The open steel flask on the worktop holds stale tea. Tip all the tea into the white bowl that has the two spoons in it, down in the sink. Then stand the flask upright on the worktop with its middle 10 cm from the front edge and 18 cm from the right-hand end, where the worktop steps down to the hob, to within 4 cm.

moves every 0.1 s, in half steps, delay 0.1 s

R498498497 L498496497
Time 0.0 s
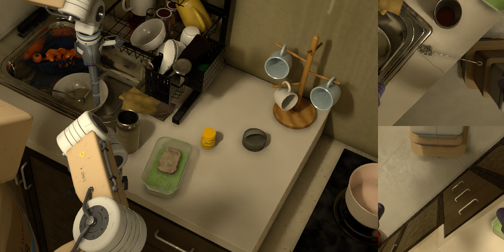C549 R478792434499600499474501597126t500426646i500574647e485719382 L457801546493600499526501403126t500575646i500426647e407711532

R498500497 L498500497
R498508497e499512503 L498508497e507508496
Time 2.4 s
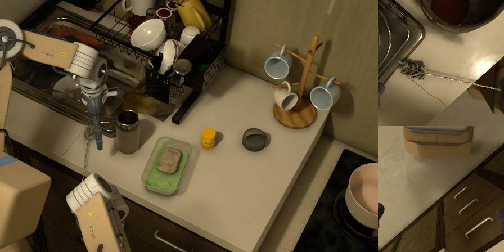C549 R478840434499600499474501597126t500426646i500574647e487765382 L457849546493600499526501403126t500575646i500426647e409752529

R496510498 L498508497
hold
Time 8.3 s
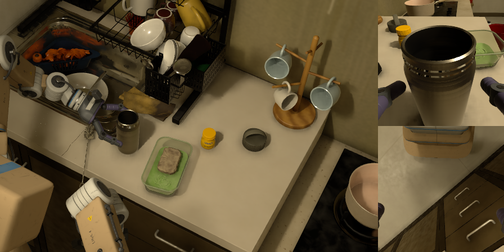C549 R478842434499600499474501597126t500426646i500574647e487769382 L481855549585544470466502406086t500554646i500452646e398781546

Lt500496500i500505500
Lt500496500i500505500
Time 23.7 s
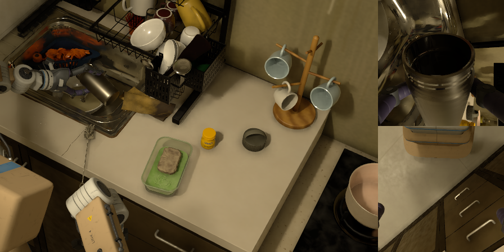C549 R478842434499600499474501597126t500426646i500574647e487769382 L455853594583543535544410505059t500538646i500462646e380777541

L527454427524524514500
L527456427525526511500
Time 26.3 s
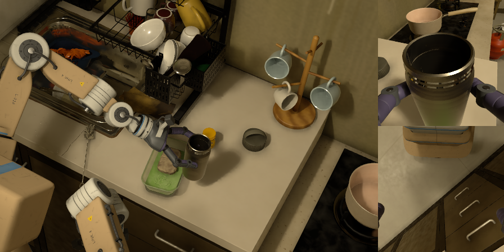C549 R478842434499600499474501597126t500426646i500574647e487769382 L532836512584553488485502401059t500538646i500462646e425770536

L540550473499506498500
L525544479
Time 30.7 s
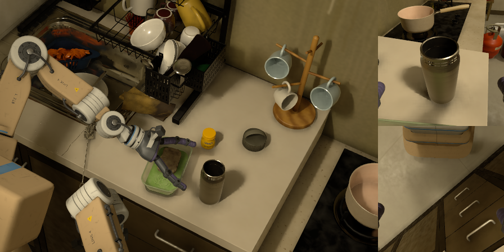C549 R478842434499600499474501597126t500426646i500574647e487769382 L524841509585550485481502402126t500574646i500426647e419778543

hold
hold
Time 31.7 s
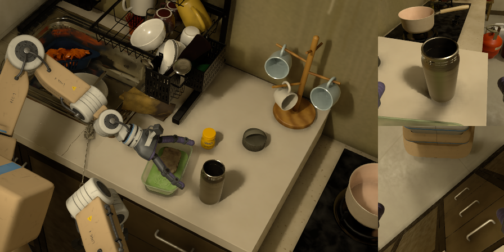C549 R478842434499600499474501597126t500426646i500574647e487769382 L524841509585550485481502402126t500574646i500426647e418778543

hold
hold
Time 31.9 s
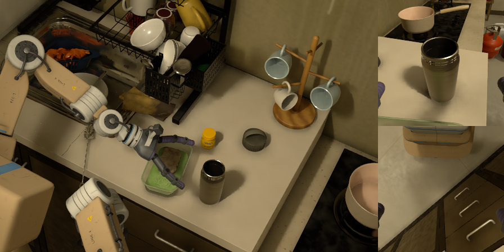C549 R478842434499600499474501597126t500426646i500574647e487769382 L524841509585550485481502402126t500574646i500426647e418778543

hold
hold
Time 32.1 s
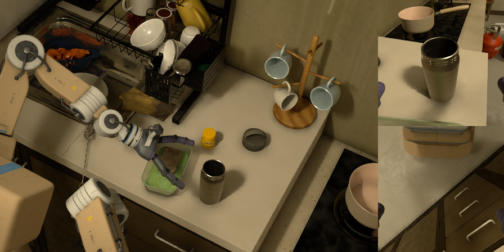C549 R478842434499600499474501597126t500426646i500574647e487769382 L524841509585550485481502402126t500574646i500426647e418778543

hold
hold
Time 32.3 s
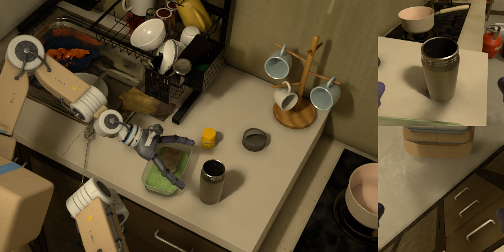C549 R478842434499600499474501597126t500426646i500574647e487769382 L524841509585550485481502402126t500574646i500426647e418778543

hold
hold
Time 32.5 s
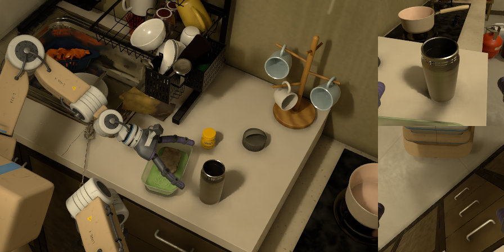C549 R478842434499600499474501597126t500426646i500574647e487769382 L524841509585550485481502402126t500574646i500426647e418778543

hold
hold
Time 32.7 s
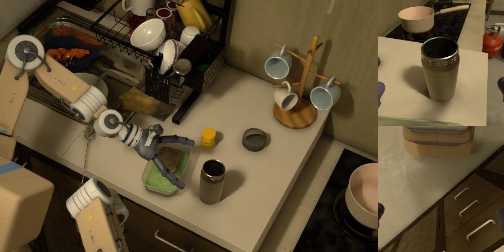C549 R478842434499600499474501597126t500426646i500574647e487769382 L524841509585550485481502402126t500574646i500426647e418778543

hold
hold
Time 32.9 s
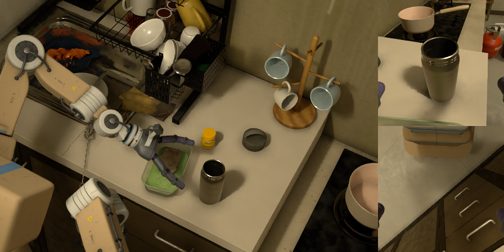C549 R478842434499600499474501597126t500426646i500574647e487769382 L524841509585550485481502402126t500574646i500426647e418778543

hold
hold
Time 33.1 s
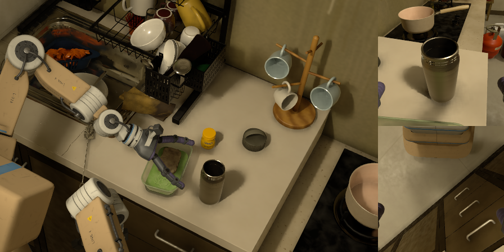C549 R478842434499600499474501597126t500426646i500574647e487769382 L524841509585550485481502402126t500574646i500426647e418778543

hold
hold
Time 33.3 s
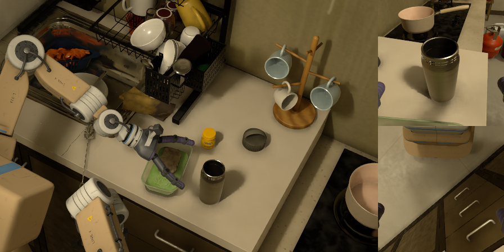C549 R478842434499600499474501597126t500426646i500574647e487769382 L524841509585550485481502402126t500574646i500426647e418778543

hold
hold
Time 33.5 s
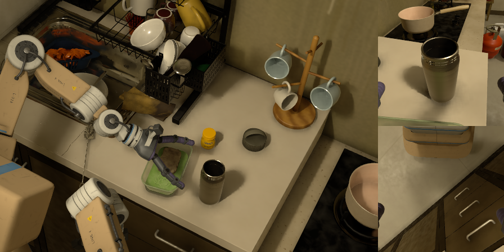C549 R478842434499600499474501597126t500426646i500574647e487769382 L524841509585550485481502402126t500574646i500426647e418778543

hold
hold
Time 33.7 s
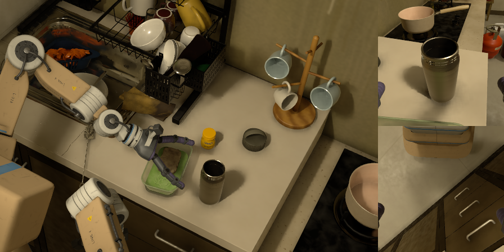C549 R478842434499600499474501597126t500426646i500574647e487769382 L524841509585550485481502402126t500574646i500426647e418778543

hold
hold
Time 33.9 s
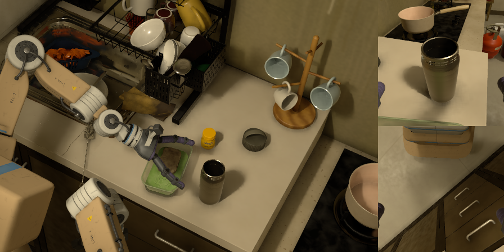C549 R478842434499600499474501597126t500426646i500574647e487769382 L524841509585550485481502402126t500574646i500426647e418778543

hold
hold
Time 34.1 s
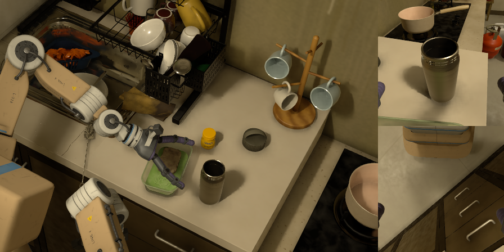C549 R478842434499600499474501597126t500426646i500574647e487769382 L524841509585550485481502402126t500574646i500426647e418778543

hold
hold
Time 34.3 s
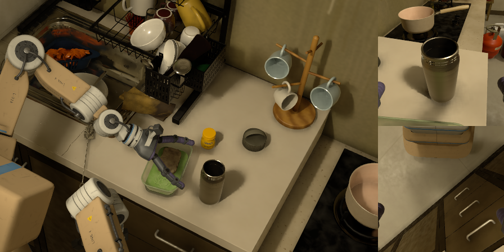C549 R478842434499600499474501597126t500426646i500574647e487769382 L524841509585550485481502402126t500574646i500426647e418778543

hold
hold
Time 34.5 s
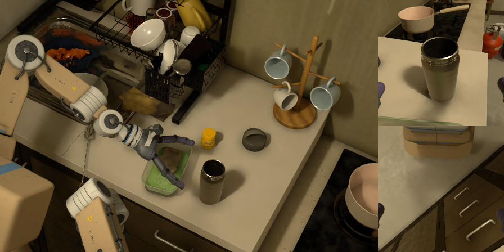C549 R478842434499600499474501597126t500426646i500574647e487769382 L524841509585550485481502402126t500574646i500426647e418778543

hold
hold
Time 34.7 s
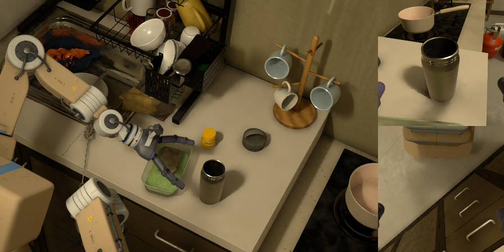C549 R478842434499600499474501597126t500426646i500574647e487769382 L524841509585550485481502402126t500574646i500426647e418778543

hold
hold
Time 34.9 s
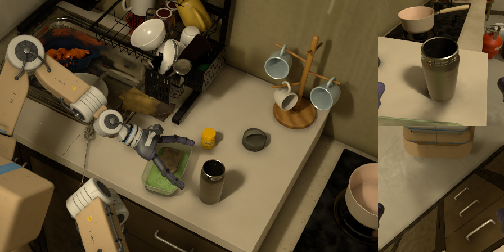C549 R478842434499600499474501597126t500426646i500574647e487769382 L524841509585550485481502402126t500574646i500426647e418778543

hold
hold
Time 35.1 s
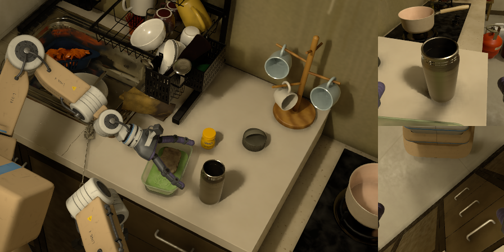C549 R478842434499600499474501597126t500426646i500574647e487769382 L524841509585550485481502402126t500574646i500426647e418778543

hold
hold
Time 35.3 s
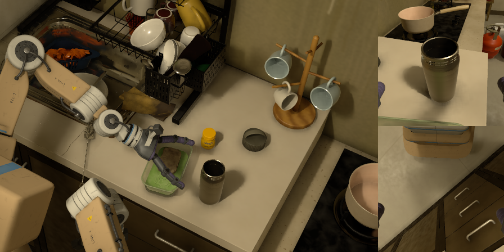C549 R478842434499600499474501597126t500426646i500574647e487769382 L524841509585550485481502402126t500574646i500426647e418778543

hold
hold
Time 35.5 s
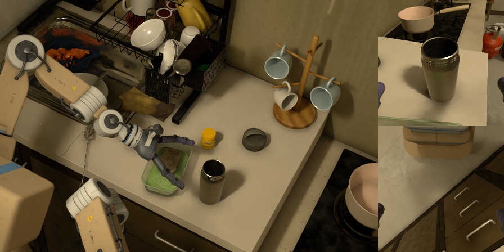C549 R478842434499600499474501597126t500426646i500574647e487769382 L524841509585550485481502402126t500574646i500426647e418778543

hold
hold
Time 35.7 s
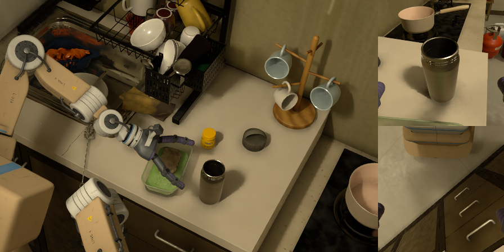C549 R478842434499600499474501597126t500426646i500574647e487769382 L524841509585550485481502402126t500574646i500426647e418778543

hold
hold
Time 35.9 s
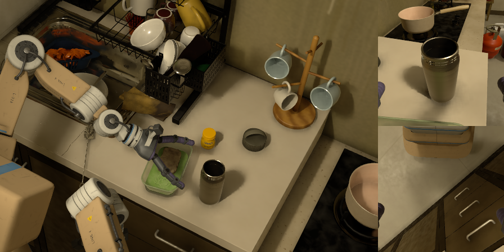C549 R478842434499600499474501597126t500426646i500574647e487769382 L524841509585550485481502402126t500574646i500426647e418778543

hold
hold
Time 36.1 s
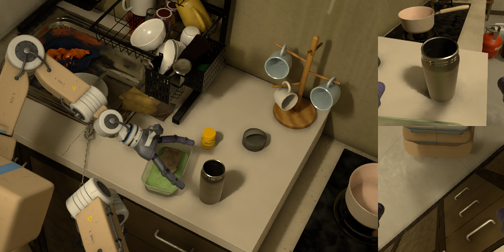C549 R478842434499600499474501597126t500426646i500574647e487769382 L524841509585550485481502402126t500574646i500426647e418778543

hold
hold
